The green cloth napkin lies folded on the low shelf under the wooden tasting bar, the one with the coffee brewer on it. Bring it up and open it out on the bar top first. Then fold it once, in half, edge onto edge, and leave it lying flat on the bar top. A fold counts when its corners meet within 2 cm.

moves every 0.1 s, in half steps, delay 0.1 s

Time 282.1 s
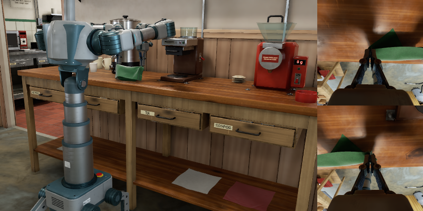C514 R479556726500600499585500447002e512501653 L438556751499600499585500447002e358501745

R525560539 L525560539e535530496
R522554535 L522552533
R517544526 L517544526
R514536520 L512536520
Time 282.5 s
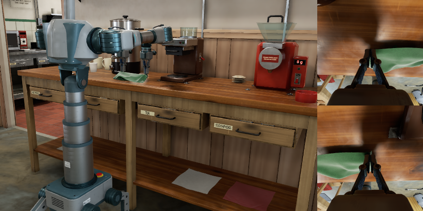C514 R485572735500600499585500447002e508509659 L444571761499600500585500447002e366510744

R510524515 L512524516
R507518509 L507518509
R503514504502500500514 L503512504
R504510499500500500508 L502504502
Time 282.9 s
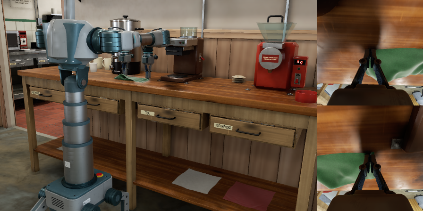C514 R487577739500600500585500447002e506512661 L446577765500600500585500447002e369513744

R507508495500500500516
R509504493
R509498491500500500514
R509498491
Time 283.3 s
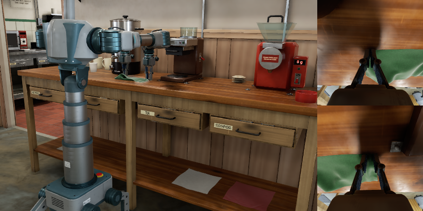C514 R489579738500600500585500447021e507513660 L446578765500600500585500447002e369513744

R507494493
R505474495
R500454496
R494448499 L494496499
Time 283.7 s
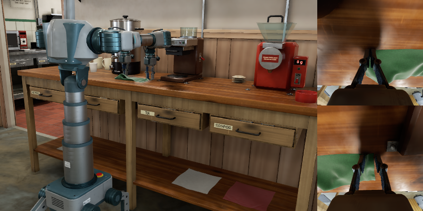C514 R491576737500600500585500447028e508511659 L446578765500600500585500447002e369513744

R490456503500500500496 L490496503
R485464508 L483498508
R478470511500500500496 L476498511
R472476515 L472498517
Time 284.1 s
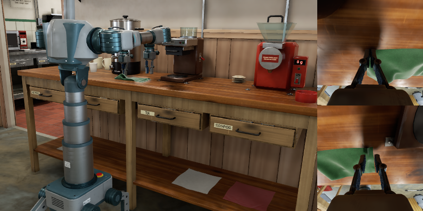C514 R488568739500600500585500447022e506507661 L444578767500600500585500447002e366513745

R470482514 L470496516
R481488508 L478496511
R494494501
hold
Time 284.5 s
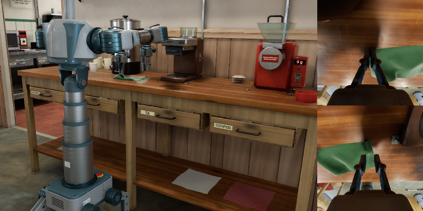C514 R484565742500600499585500447022e503506663 L439578770500600500585500447002e363513745

hold
hold
hold
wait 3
R484518516502494498500
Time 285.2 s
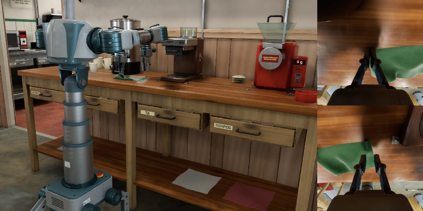C514 R484565742500600500585500447022e503506663 L439578770500600500585500447002e363513745

R470536535502488498500
R465540536500486500500 L498498498
R472536531500488500500
R479530522502490498500
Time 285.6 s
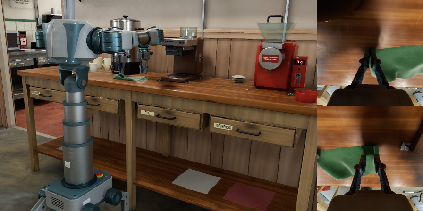C514 R478572748500600500589500454022e495512671 L439578770500600500585500447002e363513745

R486526512502494498500
R494522503
R498518498
R500512496
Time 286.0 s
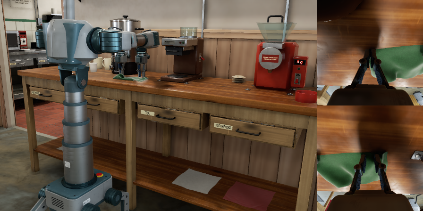C514 R476579751501600500590500457022e492515673 L439578770500600500585500447002e363513745

R500508496
R500506496
hold
hold
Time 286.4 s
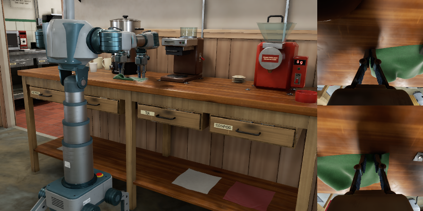C514 R476580751501600501590499457022e492515673 L438578770500600500585500447002e363514745

R500502498500498502496
R498500498500498502490
R494500499
R492500499502502500497
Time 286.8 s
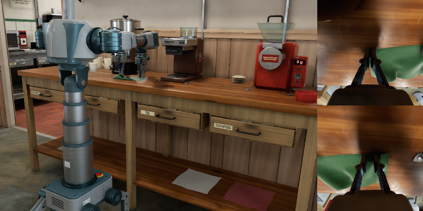C514 R475580752500600500591500458012e491515673 L439578770500600500585500447002e363514745

R494500499502500500500
R496500498500498500497
R496500498500500500500
R498498498500502500505
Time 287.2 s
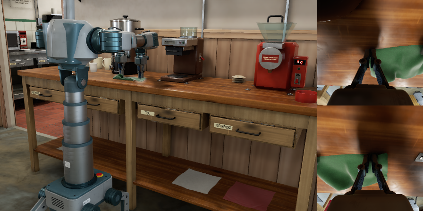C514 R474580752501600500591499458003e490515673 L439578770500600500585500447002e363514745

R499494496
R500490496
hold
R500494496502500500493
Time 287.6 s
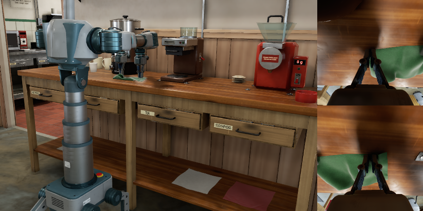C514 R474579752501600500591499458007e490515674 L439578770500600500585500447002e363514745

R496496498
R494496499500498500500
hold
R496498498500502500500
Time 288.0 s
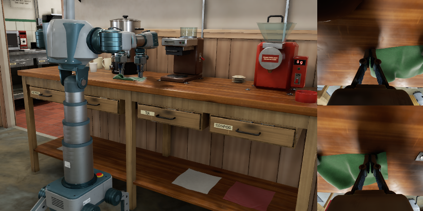C514 R474579752501600500591500458002e490515674 L439578770500600500585500447002e363513745

hold
R500496496500498500500
R501488494 L500488496
R499478494 L503480494
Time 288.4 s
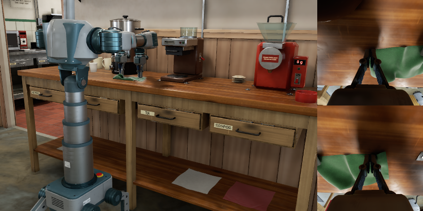C514 R473579753501600500591499458002e490515674 L439578770500600500585500447002e363513745

R499470490 L503470492
R500462486 L501462488
R499450476500504502500 L500450482
R494440465500510502500 L497440473
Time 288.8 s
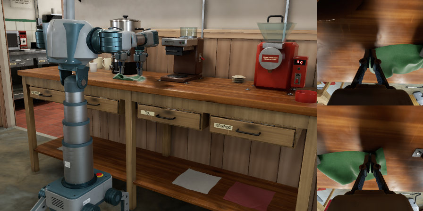C514 R473573751501600500591499458002e491512673 L439573769500600500585500447002e362511745

R490426448500516500500 L493426463
R487420440500520500500 L491420457
R491448459498514502500e516480482 L494446469e498472498
R498482484e498492500
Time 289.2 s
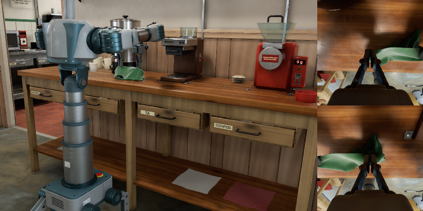C514 R471557741501600502585500448002e501502665 L438556761501600501585500447002e359503745

hold
R500500500500500500500
hold
hold
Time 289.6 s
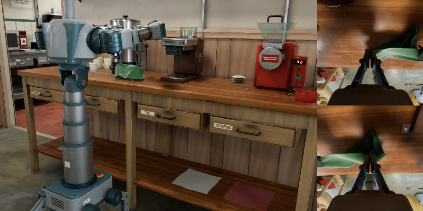C514 R471557740500600500585500447002e500501665 L438556761500600500585500447002e359503745

hold
hold
R502498500
L502498498
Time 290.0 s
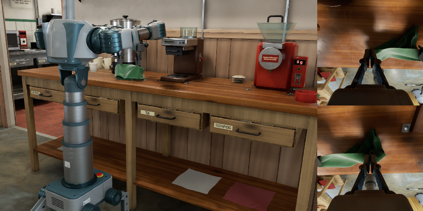C514 R471557740500600500585500447002e500501665 L438556761500600500585500447002e359503745

hold
hold
hold
R491464475 L489464474
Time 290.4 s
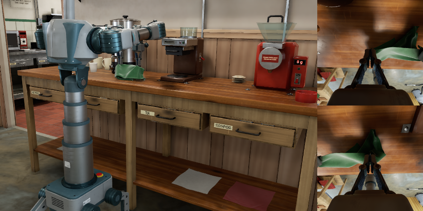C514 R471557741500600500585500447002e500501665 L438556761500600500585500447002e359503745

R482430451 L480430451
R477416439 L475414440e478460495
R475418438 L475416440e485456492
R477420443 L477418445
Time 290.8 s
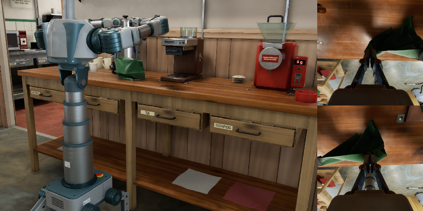C514 R466541729501600501585500447002e505493659 L433540750501600501585500447002e354494744

R479422445 L476420447
R479418445 L476418447
R477418443 L477418445
R477420441 L477418443
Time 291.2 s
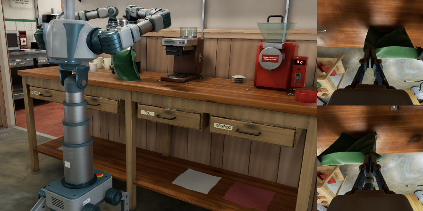C514 R462524718500600501585500447002e507484653 L428523739500600501585500447002e350486742

R481426445e497460477 L478424447e496460485
R488452466 L488452466
hold
L500498498
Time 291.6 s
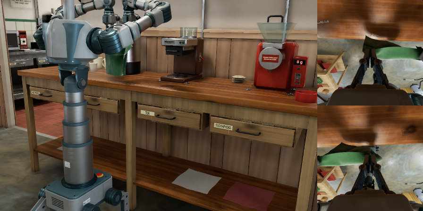C514 R459514710500600501585500447002e507478649 L425513731500600501585500447002e349480740

R500498500
hold
hold
hold
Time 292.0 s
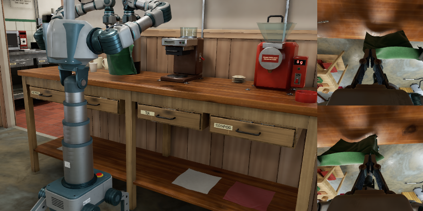C514 R459514711500600500585500447002e506478649 L425513732500600500585500447002e349481740

R500498498
hold
hold
hold
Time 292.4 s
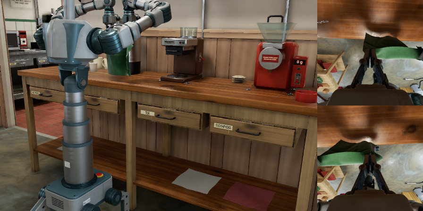C514 R459514711500600500585500447002e507478649 L426513732500600500585500447002e349481740

hold
hold
hold
hold
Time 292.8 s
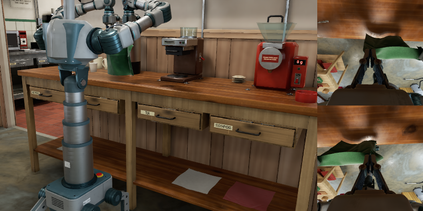C514 R459514711500600500585500447002e507478649 L426513732500600500585500447002e349481740

hold
hold
hold
hold
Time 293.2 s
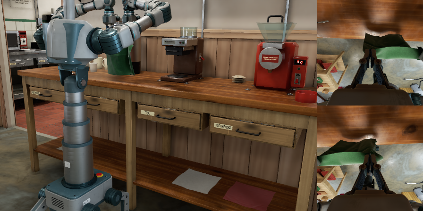C514 R459514711500600500585500447002e507478649 L426513732500600500585500447002e349481740

hold
hold
hold
hold
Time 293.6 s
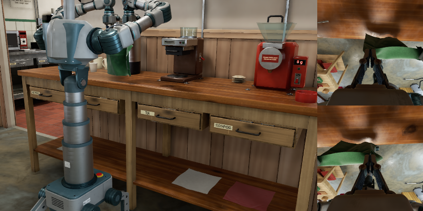C514 R459514711500600500585500447002e507478649 L426513732500600500585500447002e349481740

hold
hold
hold
hold
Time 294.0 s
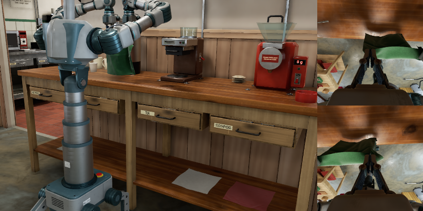C514 R459514711500600500585500447002e507478649 L426513732500600500585500447002e349481740

hold
hold
hold
hold
